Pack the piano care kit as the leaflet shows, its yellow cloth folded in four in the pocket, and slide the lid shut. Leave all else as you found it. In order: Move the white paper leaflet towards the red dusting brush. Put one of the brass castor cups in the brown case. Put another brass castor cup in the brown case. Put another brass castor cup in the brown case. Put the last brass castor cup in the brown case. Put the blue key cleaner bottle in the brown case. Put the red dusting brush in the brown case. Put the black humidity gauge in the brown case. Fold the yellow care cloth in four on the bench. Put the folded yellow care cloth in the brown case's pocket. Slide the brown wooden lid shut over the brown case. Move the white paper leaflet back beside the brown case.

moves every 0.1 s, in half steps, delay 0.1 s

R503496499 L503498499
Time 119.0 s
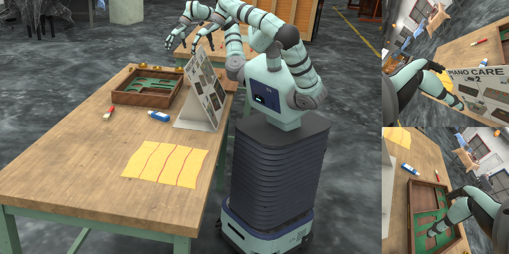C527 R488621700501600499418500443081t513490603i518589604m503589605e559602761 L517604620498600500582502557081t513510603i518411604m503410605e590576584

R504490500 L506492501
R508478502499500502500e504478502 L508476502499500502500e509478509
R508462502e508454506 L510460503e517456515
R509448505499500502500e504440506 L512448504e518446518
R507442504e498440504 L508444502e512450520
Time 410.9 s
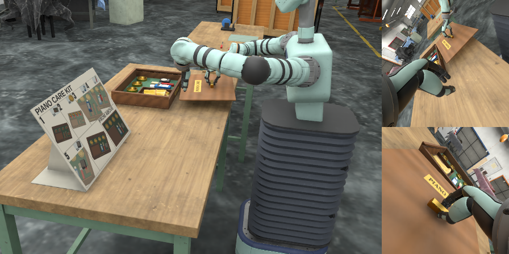C527 R532664692494600501401494508009t511528604i517549605m506550605e594634757 L499635594501600502502502400019t513476605i518445606m504445606e554591527

R496494469
R497494476t508536479i499474485m498486492
R497496483
R498496490
hold
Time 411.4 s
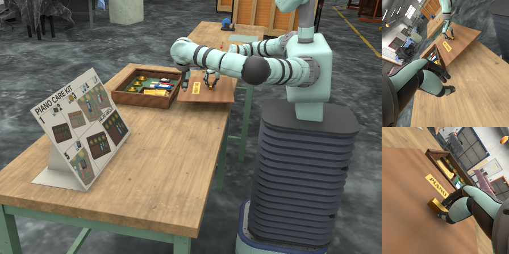C527 R531664686493600500401493508009t511528604i517549605m501550605e589635753 L499635594501600502502502400019t513476605i518445606m504445606e554591527

hold
hold
hold
hold
hold
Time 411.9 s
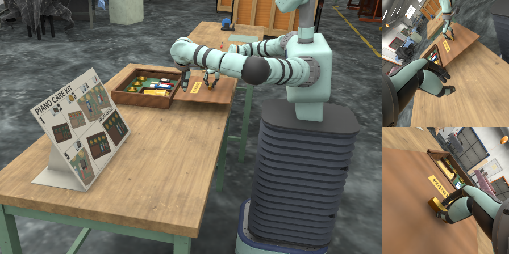C527 R531664686493600500401493507009t513527604i517550605m500549604e588635753 L499635594501600502502502400019t513476605i518445606m504445606e554591527

R504496502
hold
hold
R502494501
Rt504536479m504487494
hold
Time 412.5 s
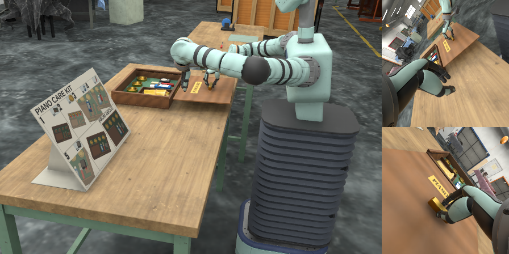C527 R531664686493600500401493507009t513527604i517550605m500549604e589635753 L499635594501600502502502400019t513476605i518445606m504445606e554591527

R501496498
R499496497501500503500
R498494499
R497494501501500503500
R496494500503500504500
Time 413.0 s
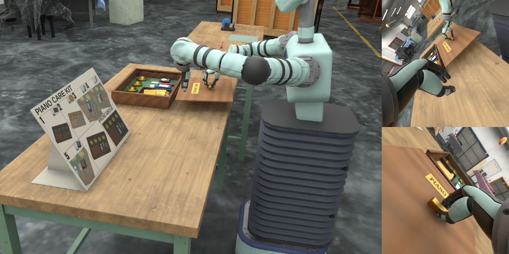C527 R530664686492600501401492507009t513528604i517549605m504550605e588636753 L499635594501600502502502400019t513476605i518445606m504445606e554591527

R495494497
R496494498500498504500
R497494501
hold
hold
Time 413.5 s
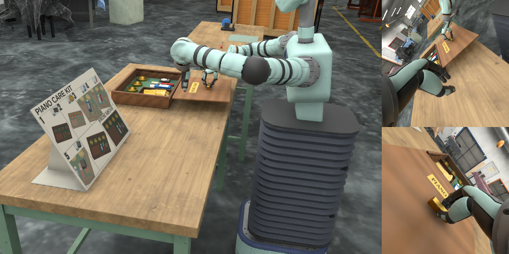C527 R528663686490599502401490507009t513527604i517549605m504549605e588636752 L499635594501600502502502400019t513476605i518445606m504445606e554591527

hold
Rt503533483i499476487m500489494
Rt502530485i499478489m500490495
Rt502528486
Rt502527488i499479490m500491496
Rt502526488i499480490
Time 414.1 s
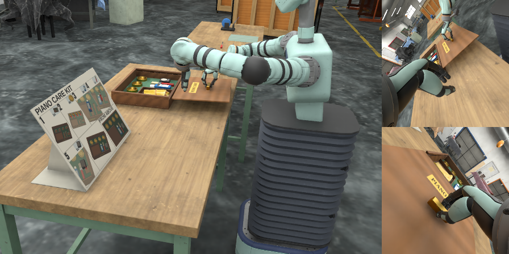C527 R528663686490599501401490507010t513527604i518550605m504550605e588636752 L499635594501600502502502400019t513476605i518445606m504445606e554591527

Rt501526489i499481491
Rt502525489
Rm500492496
hold
Rt502524490i500482491
hold
Ri501482492
hold
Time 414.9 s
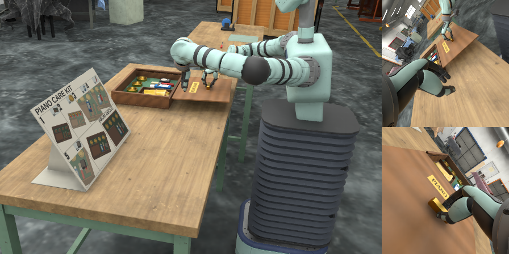C527 R528663686490599501401490507010t512527604i513549605m504549605e588636752 L499635594501600502502502400019t513476605i518445606m504445606e554591527

hold
hold
hold
hold
hold
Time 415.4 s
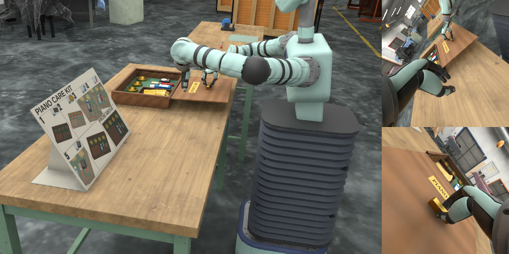C527 R528663686490599501401490507010t512527604i514550605m504549605e588636752 L499635594501600502502502400019t513476605i518445606m504445606e554591527

hold
hold
hold
hold
Rt501524490
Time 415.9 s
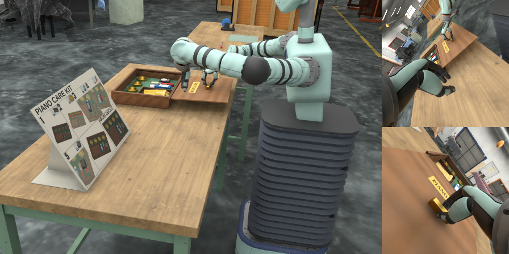C527 R528663686490599501401490507010t512527604i514550605m504549605e588636752 L499635594501600502502502400019t513476605i518445606m504445606e554591527

hold
hold
hold
hold
hold
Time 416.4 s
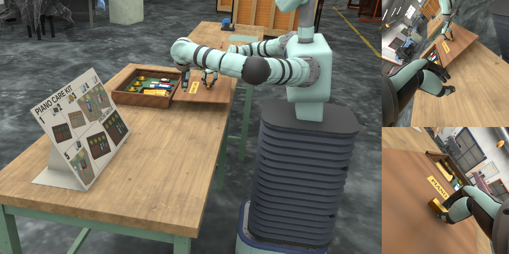C527 R528663686490599501401490507010t511527604i514550605m504550605e588636752 L499635594501600502502502400019t513476605i518445606m504445606e554591527

hold
hold
hold
Ri503481491m500492496
hold
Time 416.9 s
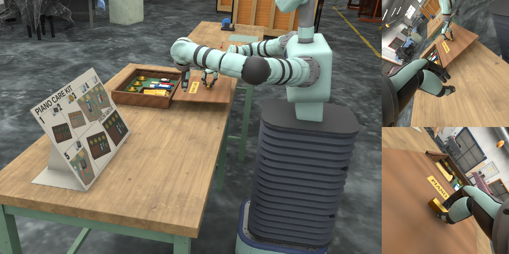C527 R528663686490599501401490507010t511527604i514550605m504550605e588636752 L499635594501600502502502400019t513476605i518445606m504445606e554591527

hold
hold
hold
hold
R503496499502502501500
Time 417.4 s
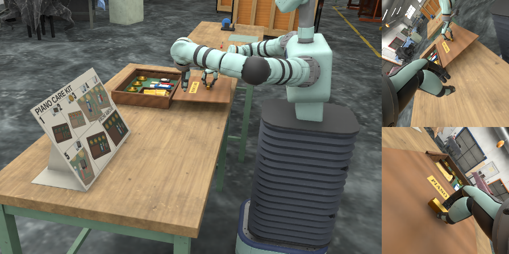C527 R528663686490599501401490507010t511527604i514549605m504550605e588636752 L499635594501600502502502400019t513476605i518445606m504445606e554591527

R503494499503504504500
R503494499503504504500
R503494499503502504500
R504496497503502504500
R505496498503504504500
